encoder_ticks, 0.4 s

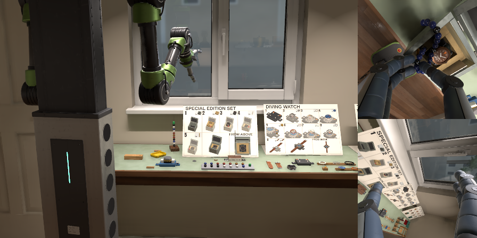R joints 11 1 135 0 -107 0, 563 -316 518, 91 -18 -36, 35 -7 93, 126, tips 0 -75 146, 12 74 147, -12 74 147. L joints 2 -15 93 30 -47 131, 401 192 112, 0 0 -100, 85 -53 0, 7, tips 0 12 146, 12 -13 146, -12 -11 147. Torso joints 828. Base. Camera -1291 -650 656, 95 22 -21, 22 -98 -2
2174,2055,3585,2049,832,2052,126,0,-75,146,12,74,147,-12,74,147,2070,1872,3102,2387,1517,3539,7,0,12,146,12,-13,146,-12,-11,147,828,0,0,2048

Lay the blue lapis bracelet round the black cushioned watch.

2174,2056,3585,2049,832,2052,126,0,-75,146,12,74,147,-12,74,147,2070,1873,3099,2390,1519,3536,0,0,8,144,12,-10,145,-12,-7,145,828,0,0,2048
